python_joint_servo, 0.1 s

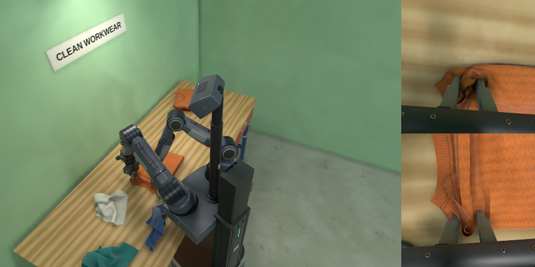R joints -51 68 -7 101 -16 26 43, 324 108 828, 0 0 -100, 34 -94 0, 26. L joints -12 59 -18 91 -8 33 29, 510 176 827, 0 0 -100, 34 -94 0, 26. Torso joints 580. Base. Camera -555 621 2184, 52 -52 -68, -71 -70 -1
right.servo_j([-0.888, 1.193, -0.121, 1.771, -0.283, 0.456, 0.754])
right.gripper.move(0.026)
left.servo_j([-0.210, 1.033, -0.316, 1.585, -0.146, 0.568, 0.513])
left.gripper.move(0.026)
torso.move(0.580)
base.move(0.000, 0.000, 0.000)

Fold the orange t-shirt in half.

right.servo_j([-0.908, 1.206, -0.115, 1.749, -0.274, 0.467, 0.767])
left.servo_j([-0.192, 1.022, -0.318, 1.603, -0.151, 0.555, 0.496])
